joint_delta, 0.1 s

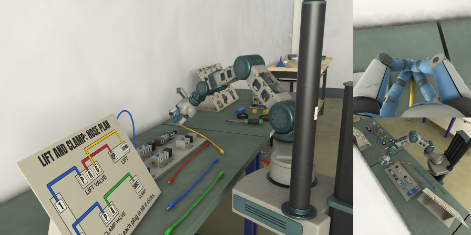R joints 54 -45 46 76 -17 15 123, 807 -137 59, 68 18 -71, -31 -81 -50, 4, tips 0 -10 153, 7 0 152, 0 13 156, -14 0 156. Torso joints 544. Base. Camera -464 916 521, 74 -62 -26, -65 -76 -3

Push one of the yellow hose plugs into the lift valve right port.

R498495477506510518488496t500516490i476500482m500468477r532500477 B500500500
